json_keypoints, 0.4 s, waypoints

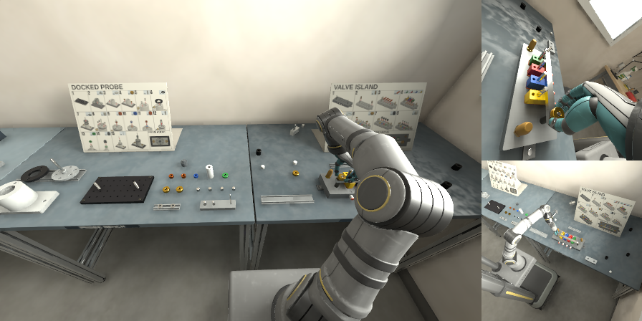R 415 -213 85, 1 0 -100, -63 -78 -1, 18, tips 13 23 104, 18 53 105, 3 54 105. Base. Camera 22 156 551, 72 -2 -70, -3 -100 0
{"arm": {"points": [413.9, -213.6, 204.7, 427.4, -198.4, 84.9, 403.4, -228.3, 84.6], "thumb": [12.9, 22.8, 104.1], "index": [17.8, 53.3, 105.3], "middle": [3.3, 54.2, 104.6]}, "base": [0.0, 0.0, 0.000]}

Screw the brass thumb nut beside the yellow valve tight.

{"arm": {"points": [414.5, -213.7, 204.1, 424.1, -207.8, 84.1, 403.7, -219.4, 84.2], "thumb": [14.0, 33.5, 101.3], "index": [17.5, 46.5, 103.2], "middle": [3.5, 52.6, 104.5]}}
